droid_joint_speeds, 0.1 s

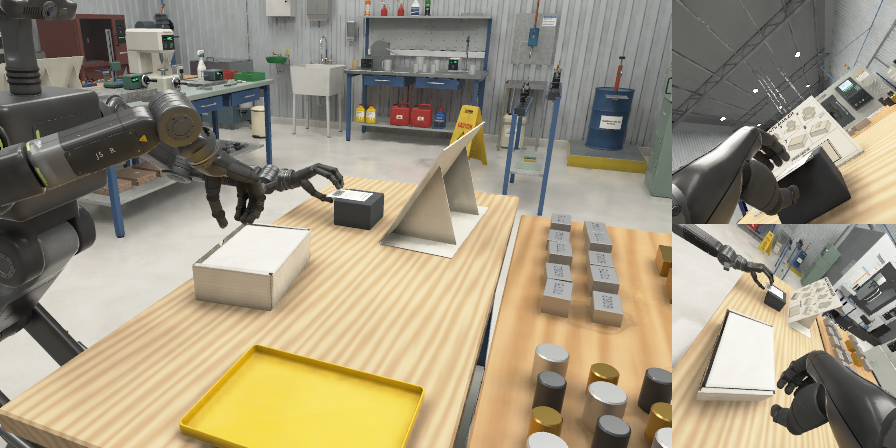R joints 94 39 -74 79 103 -72 -25, 562 -141 203, 0 0 -100, 44 90 0, 22, tips 15 28 125, 21 66 125, 4 65 125, -13 66 122, -28 68 109. L joints 9 53 -9 88 32 9 21, 588 439 78, 86 -10 -50, -50 6 -87, 35, tips 15 -22 125, 21 -72 126, 4 -72 126, -12 -72 122, -28 -75 110. Torso joints 284. Base. Camera 984 -952 538, -25 90 -36, 96 27 1

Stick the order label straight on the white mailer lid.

[0.00, -0.01, 0.00, -0.02, 0.00, 0.00, -0.01, 0.77, 0.000, 0.000, 0.000, 0.000, 0.000, 0.000, 0.000, 0.000, 0.000, 0.000, 0.000, 0.000, 0.000, 0.000, 0.000, 0.01, 0.00, -0.01, -0.01, 0.00, 0.00, 0.00, 0.75, 0.000, -0.020, 0.000, 0.000, 0.020, 0.000, 0.000, 0.020, 0.000, 0.000, 0.030, 0.000, 0.000, 0.020, 0.000, 0.000, 0.000, 0.000, 0.00]
